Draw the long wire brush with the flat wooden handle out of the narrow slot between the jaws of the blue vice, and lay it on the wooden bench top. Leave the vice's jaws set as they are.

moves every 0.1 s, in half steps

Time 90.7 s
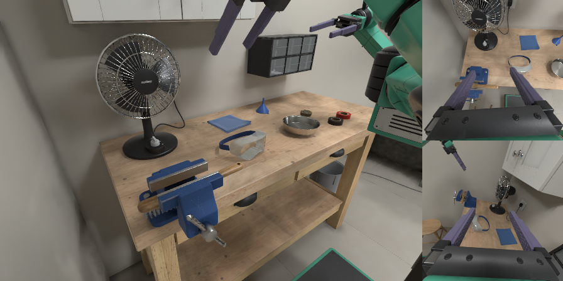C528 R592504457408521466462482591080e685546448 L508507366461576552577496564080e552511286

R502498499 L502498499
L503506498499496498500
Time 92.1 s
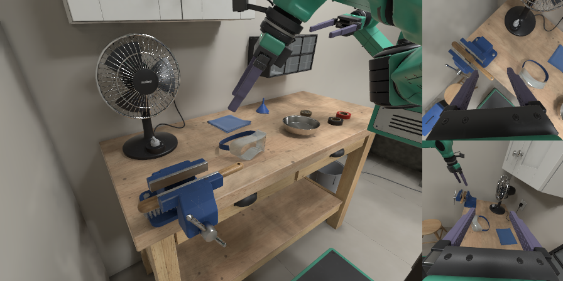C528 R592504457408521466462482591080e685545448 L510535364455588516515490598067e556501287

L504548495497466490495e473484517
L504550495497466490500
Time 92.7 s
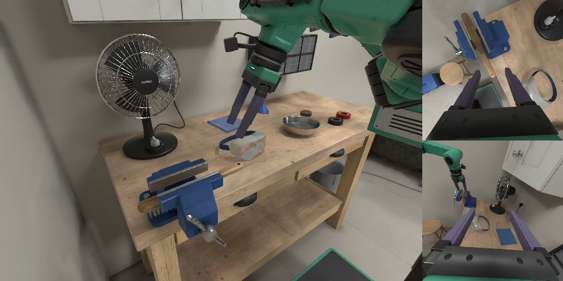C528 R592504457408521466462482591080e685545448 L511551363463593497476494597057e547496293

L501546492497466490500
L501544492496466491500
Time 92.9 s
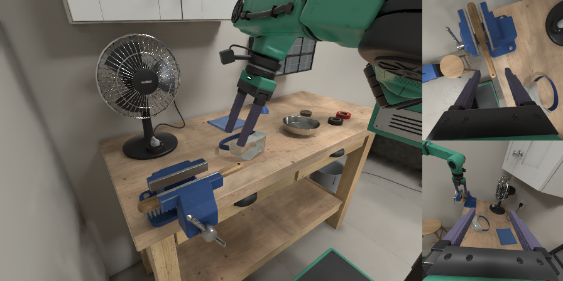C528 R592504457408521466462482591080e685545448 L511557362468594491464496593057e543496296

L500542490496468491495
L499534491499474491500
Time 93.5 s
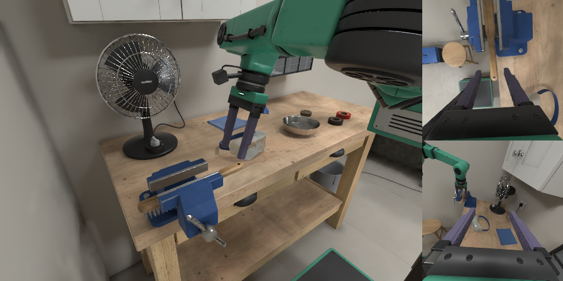C528 R592504457408521466462482591080e685545448 L510564361476596484446500584052e538497300

hold
hold
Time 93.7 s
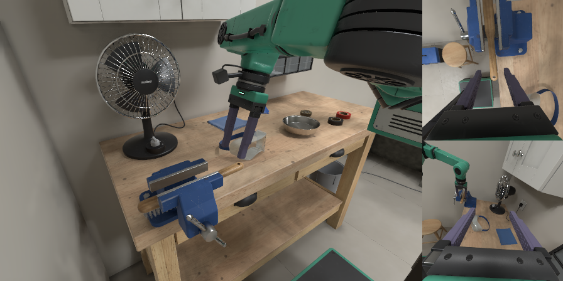C528 R592504457408521466462482591080e685545448 L510564361475596484447500585052e538497300

L498504497
L494512495
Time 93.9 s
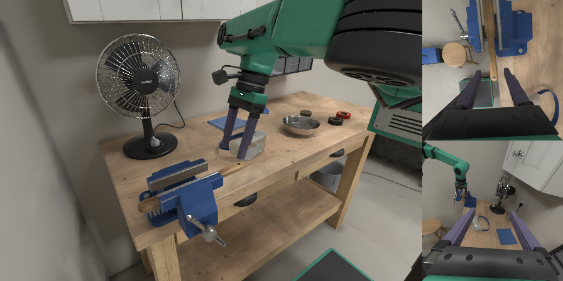C528 R592504457408521466462482591080e685545448 L510565361475596484447500585052e538497300

L489524491
L483536490
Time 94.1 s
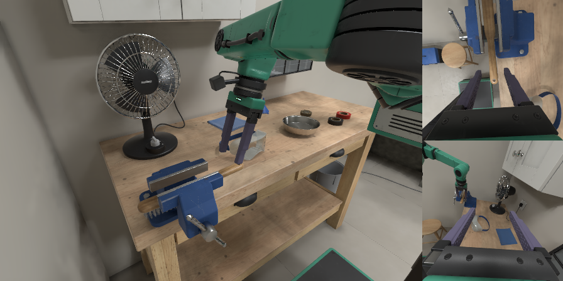C528 R592504457408521466462482591080e685545448 L508568360475596484447500585052e538497300

L482544488
L485546489
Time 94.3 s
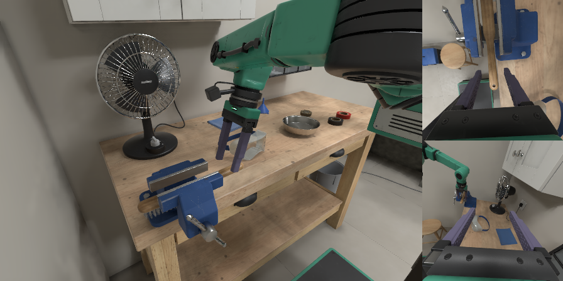C528 R592504457408521466462482591080e685545448 L506573359476596484447501585052e537498300

L489540491501502502500
L493534493
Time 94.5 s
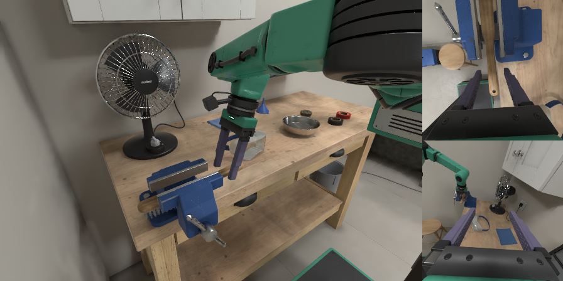C528 R592504457408521466462482591080e685545448 L505577358475596484447500585052e537498301

L497526492
L498516494
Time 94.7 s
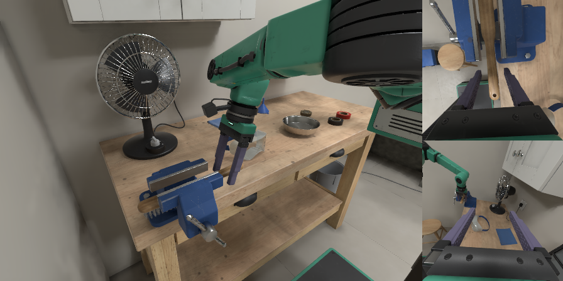C528 R592504457408521466462482591080e685545448 L504580357475596484447500585052e536498301

L497508495
L499502498
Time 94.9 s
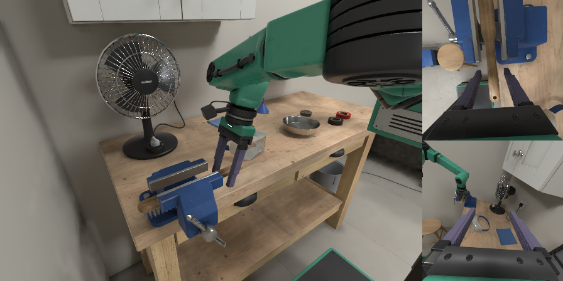C528 R592504457408521466462482591080e685545448 L504581357475596485447500585052e536498301

L502500499
L503498498500500500460
L502498499500500500460
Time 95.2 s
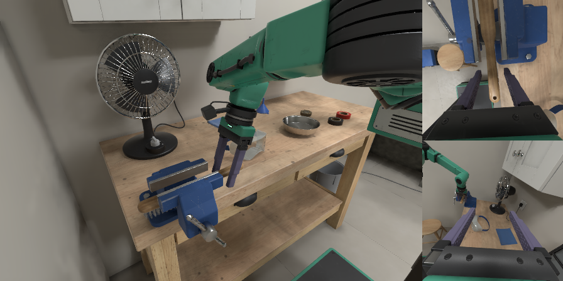C528 R592504457408521466462482591080e685545448 L504581357475596485447500585052e536498301

L502498499500500500460
L502498499500500500466
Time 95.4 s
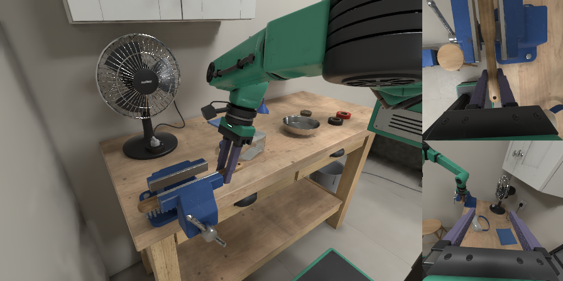C528 R592504457408521466462482591080e685545448 L504581357475596485447500585021e536498301

hold
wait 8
L503498498
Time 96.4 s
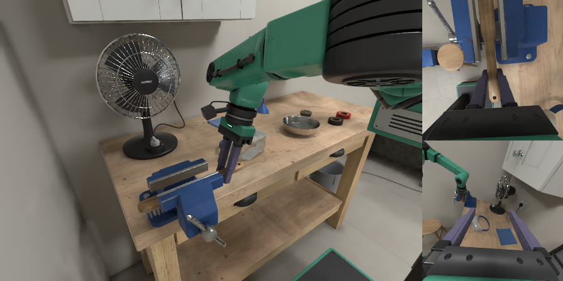C528 R592504457408521466462482591080e685545448 L504581357475596485447500585021e536498301

hold
hold
L502496499
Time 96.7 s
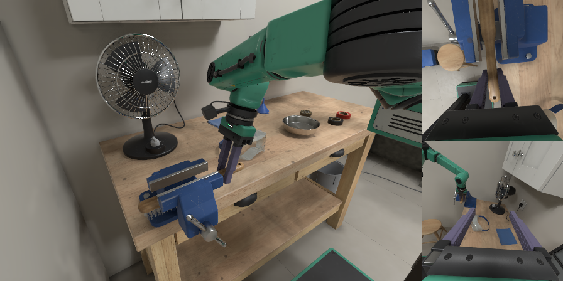C528 R592504457408521466462482591080e685545448 L504581357475596485447500585021e536498301

L502490499
L500482500
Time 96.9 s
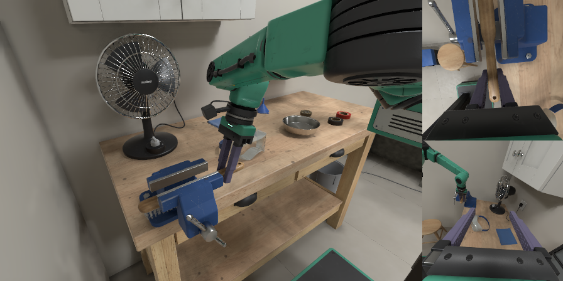C528 R592504457408521466462482591080e685545448 L504580357475596485447500585021e537498301

L503472500
L506462501
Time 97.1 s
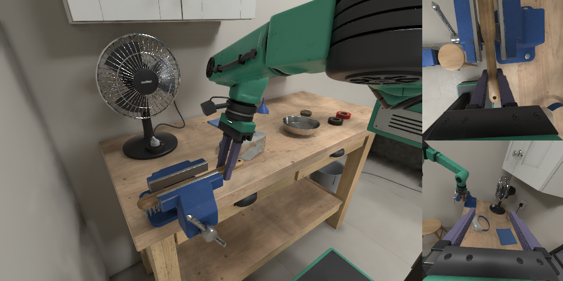C528 R591504457408521466462482591080e685545448 L504578357475596485447500585021e537497301

L510452503
L517446507e505502494
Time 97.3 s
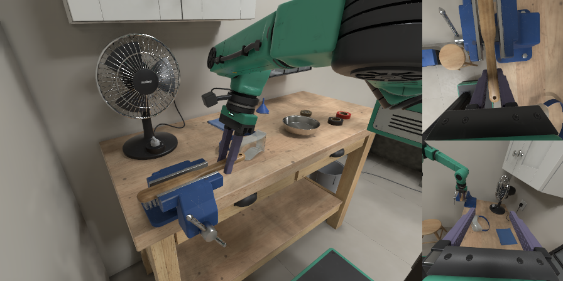C528 R592504457408521466462482591080e685545448 L505573358475596485447500585021e538496300

L524444513
L529446516
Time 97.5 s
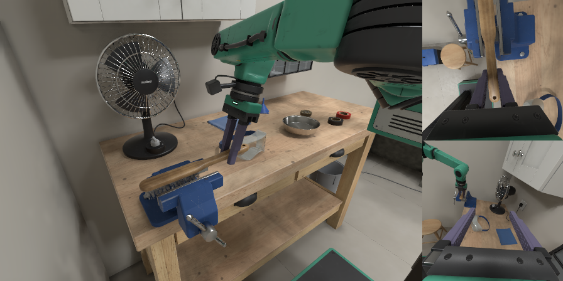C528 R592504457408521466462482591080e685545448 L507567359475596485447500585021e539497299

L529454516
L526464516
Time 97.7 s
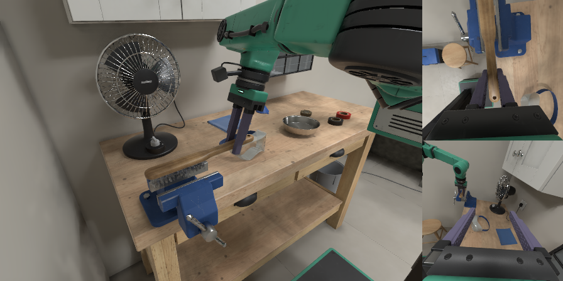C528 R592504457408521466462482591080e685545448 L510562361475596485447500585021e538497300

L521476512
L515484507
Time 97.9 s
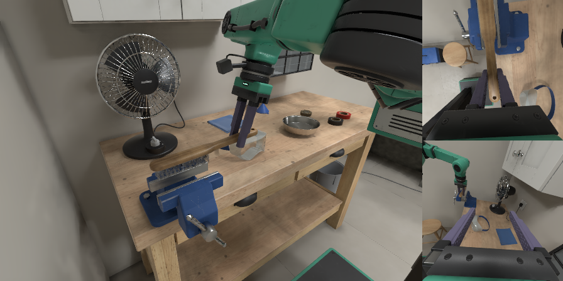C528 R592504457408521466462482591080e685545448 L512559363475596485447500585021e537498300

hold
hold
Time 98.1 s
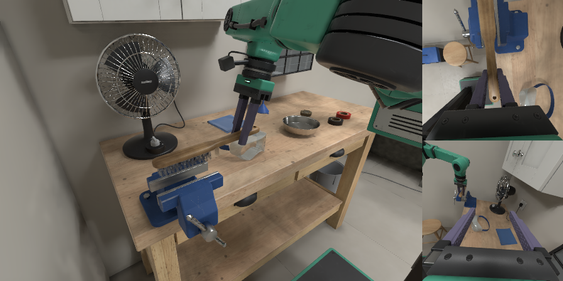C528 R592504457408521466462482591080e685545448 L513558363475596485447500585021e537498301

L502498499
hold
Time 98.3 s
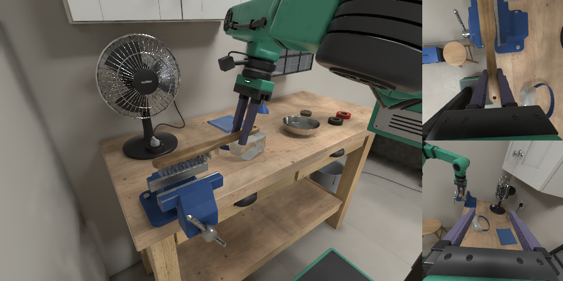C528 R592504457408521466462482591080e685545448 L513558363475596485447500585021e537498301

L500498500
L500498510500504500500
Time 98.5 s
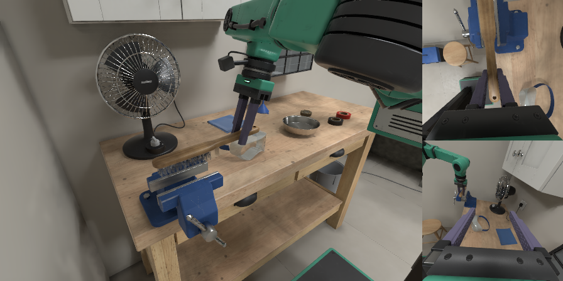C528 R592504457408521466462482591080e685545448 L513558363475596485448500585021e536498301

L501498522500510500500
L500500537500520503500
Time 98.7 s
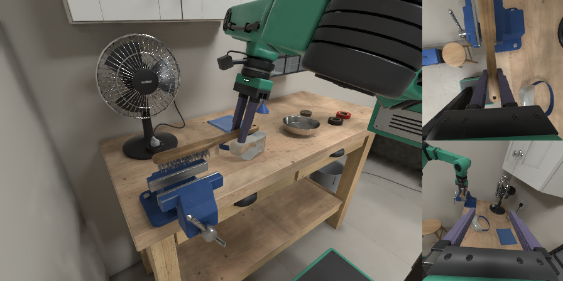C528 R592504457408521466462482591080e685545448 L513558366475596486452500588021e534500303

L498504548500528503500
L499508550500534500500
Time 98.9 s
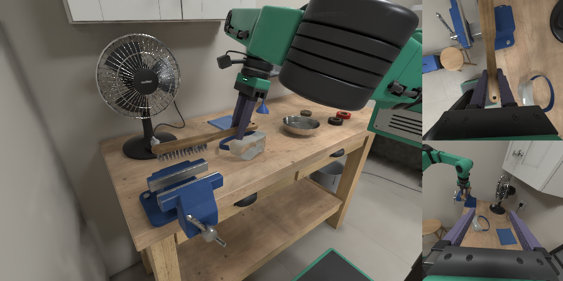C528 R592504457408521466462482591080e685545448 L513559372473596489462500593021e530504306

L498510548500536500500
L498514546501536502500
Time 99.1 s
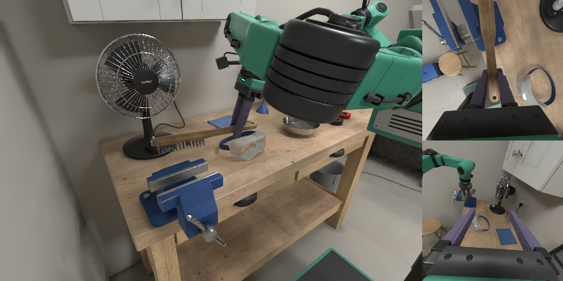C528 R592504457408521466462482591080e685545448 L512560378472596492476501597021e527508310

L500520542501536502500
L500524537501538502500
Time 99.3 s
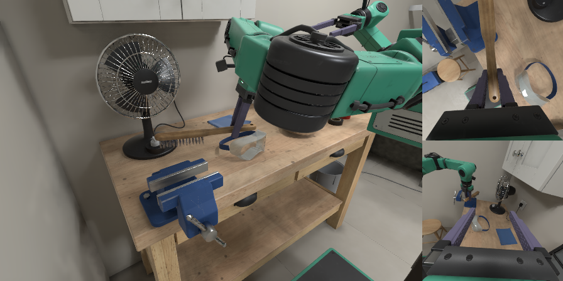C528 R592504457408521466462482591080e685545448 L512563382471596497489500599021e525512312

L498528536501538502500
L499534530501536502500
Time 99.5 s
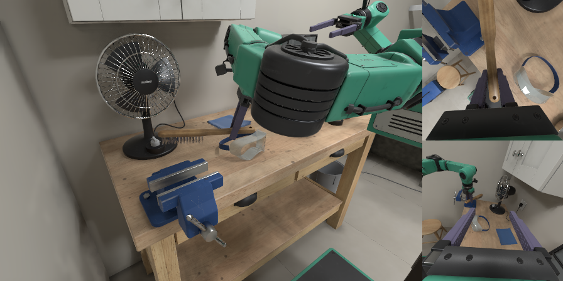C528 R592504457408521466462482591080e685545448 L511567386471596501504500600021e524514314

L497538524501536502500
L500546520501536502500
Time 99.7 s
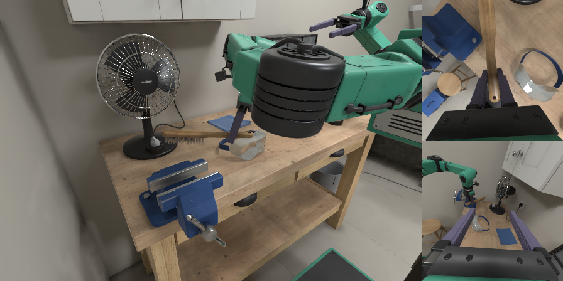C528 R592504457408521466462482591080e685545448 L511571389471596505518500598021e524515314

L502554516501534502500
L503562510501526502500
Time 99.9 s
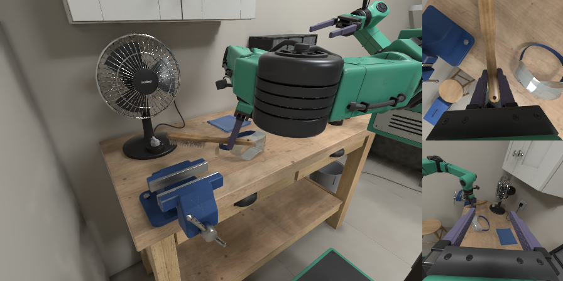C528 R592504457408521466462482591080e685545448 L511578391472596508530500596021e524515314

L501568504500516500500
L500566500500508500500
